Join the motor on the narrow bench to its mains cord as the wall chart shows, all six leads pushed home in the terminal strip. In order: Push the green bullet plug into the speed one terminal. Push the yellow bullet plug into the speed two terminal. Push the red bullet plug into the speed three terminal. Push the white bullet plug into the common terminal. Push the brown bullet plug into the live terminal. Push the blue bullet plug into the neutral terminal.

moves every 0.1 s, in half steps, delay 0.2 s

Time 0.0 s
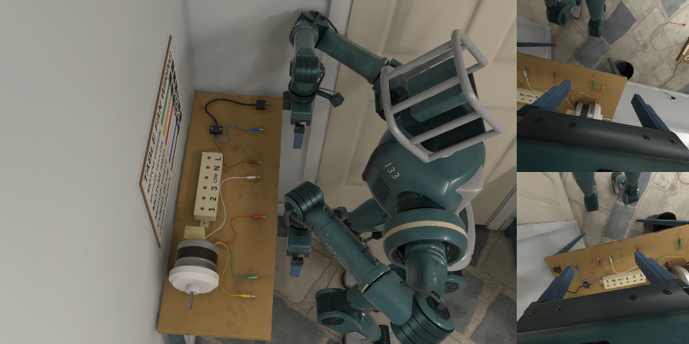C558 R523792468500600500494500400110e532770535 L518790382500600500494500400110e567739324

hold
B500501500
B500505500
B500510500
B500515500
B500520500
B500524500
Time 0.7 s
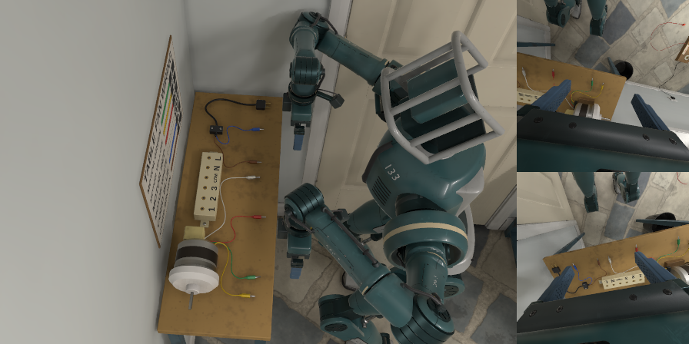C558 R523792465500600500494500400110e531770531 L518790379500600500494500400110e567739320

B500528500
B500531500
B500533500
B500534500
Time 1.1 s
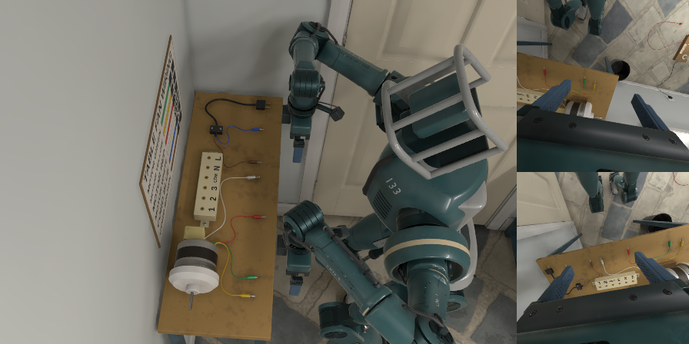C558 R522792454500600500494500400110e531770519 L518790368500600500494500400110e566739308

B500536500
B500536500
B500535500
B500535500
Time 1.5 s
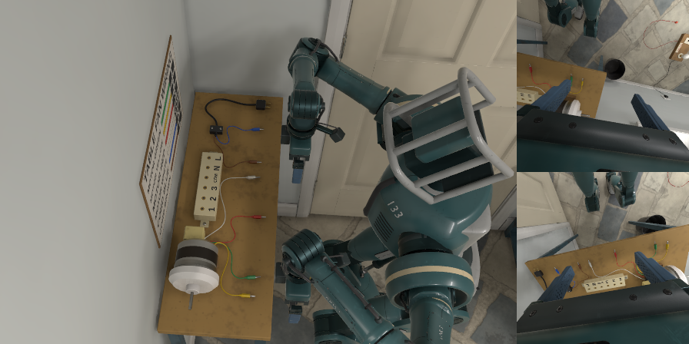C558 R521792438500600500494500400110e530770503 L517790352500600500494500400110e565739293

B500533500
B500531500
B500527500
B500524500
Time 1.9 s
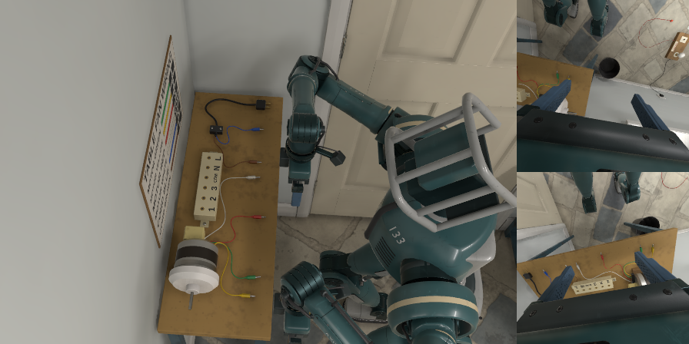C558 R520792421500600500494500400110e529770488 L516790335500600500494500400110e565739278

B500520500
B500516500
B500511500
B500506500
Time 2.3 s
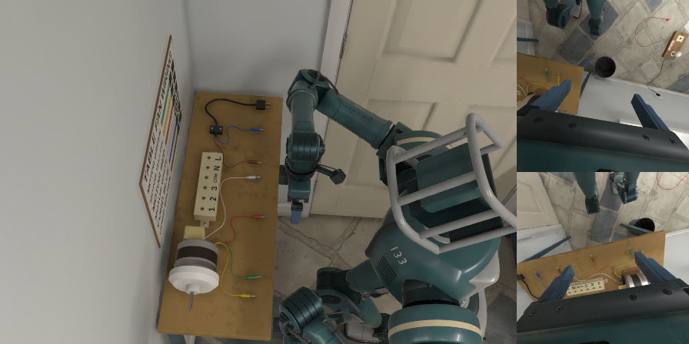C558 R520792413500600500494500400110e528770479 L515790327500600500494500400110e564739269

hold
hold
R494500500496510494460e507492510
R486500499491520488460e515486519
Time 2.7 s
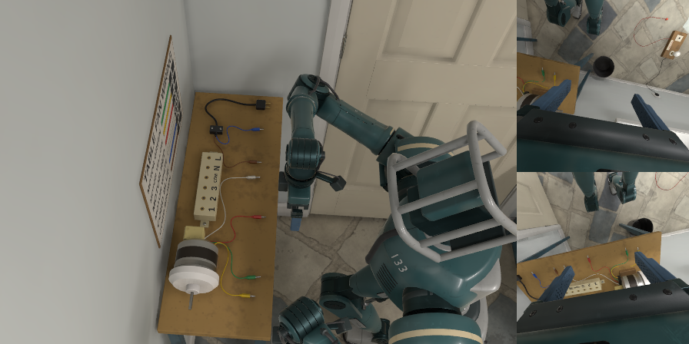C558 R520792410500600500494500400110e528770478 L515790325500600500494500400110e564739267

R480500501483532483460e525480529
R476502501479542477460e530478536
R472500501473550471460e526498535
R468500498468558466460e520524535
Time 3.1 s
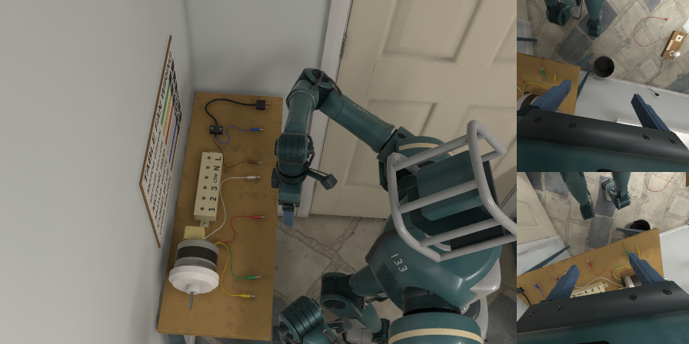C558 R516793411510599490475492403082e533766483 L515790325500600500494500400110e564739267

R466502496466562462460
R466502496466562460500
R468502496466558460500
R468502494464556458500
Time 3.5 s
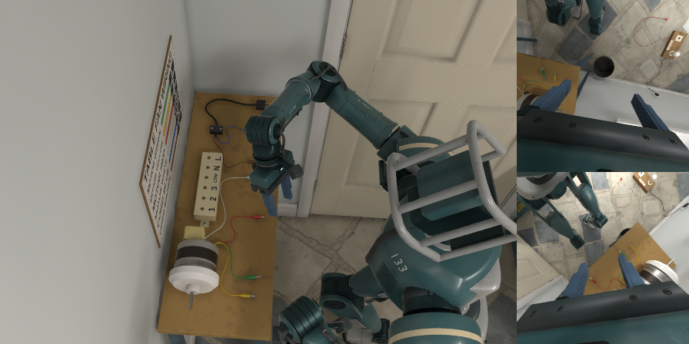C558 R509793410524588459433484428046e537773490 L515790325500600500494500400110e564739267

R470504493464554454500
R472504491466552452500
R475504489467550448500
R477504489465548446500
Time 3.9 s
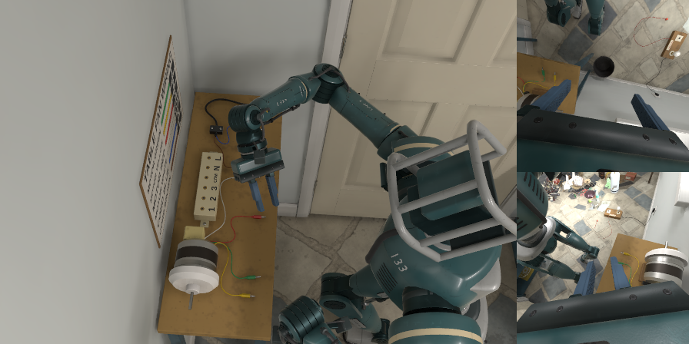C558 R502793409525564427406498466028e542783497 L515790325500600500494500400110e564739267

R479506489467546444500
R481506489467542442500
R481506487467538438500
R483506487469536438500
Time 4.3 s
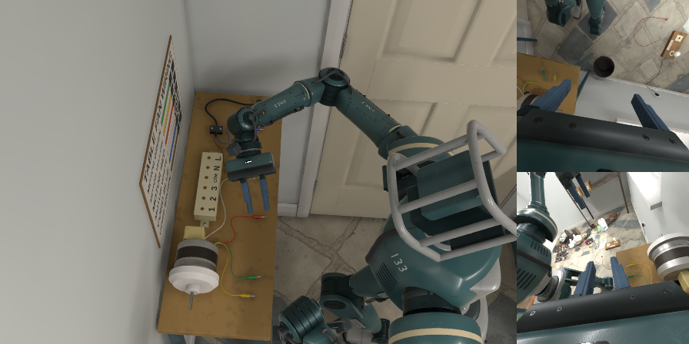C558 R497794406515533407406534497028e549792502 L515790325500600500494500400110e564739267

R485506487471534436500
R489508487471530435500
R489508485471528431500
R489508485473526431500e520514509
